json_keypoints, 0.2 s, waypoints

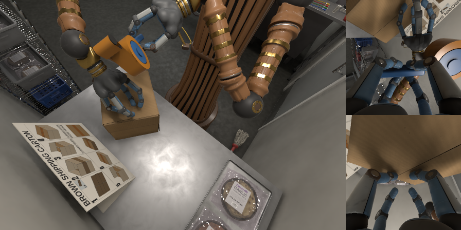R 711 -67 1121, -3 61 -79, -73 53 43, 50, tips 0 -34 178, 36 0 179, 0 36 179, -36 0 179. L 560 -142 1311, 69 -51 -51, 54 84 -11, 25, tips 0 24 176, 20 3 175, -5 -21 175, -22 -3 175. Base. Camera 904 208 1700, -41 -18 -89, -56 82 9
{"right": {"points": [714.3, -140.3, 1215.9, 737.1, -85.5, 1105.8, 685.5, -48.4, 1136.0], "thumb": [0.0, -34.3, 178.2], "index": [35.7, 0.2, 179.1], "middle": [-0.1, 35.7, 179.1], "ring": [-35.6, 0.1, 179.1]}, "left": {"points": [476.8, -80.8, 1372.3, 571.8, -123.4, 1308.5, 547.6, -161.0, 1313.5], "thumb": [0.0, 23.8, 175.7], "index": [19.7, 3.5, 174.6], "middle": [-4.8, -20.8, 174.9], "ring": [-21.6, -3.3, 175.3]}, "base": [0.0, 0.0, 0.000]}

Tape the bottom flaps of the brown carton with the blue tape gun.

{"right": {"points": [715.4, -141.1, 1203.8, 742.0, -89.1, 1091.1, 681.3, -45.7, 1127.3], "thumb": [0.0, -47.0, 182.9], "index": [50.8, -8.3, 183.9], "middle": [0.0, 35.5, 179.1], "ring": [-35.4, 0.1, 179.2]}, "left": {"points": [448.3, -123.5, 1373.3, 544.1, -176.5, 1321.9, 528.4, -201.6, 1327.5], "thumb": [-3.0, -1.2, 158.7], "index": [-8.3, -19.4, 154.5], "middle": [18.8, 7.9, 154.3], "ring": [7.5, 19.0, 153.3]}, "base": [0.1, 0.0, 0.000]}
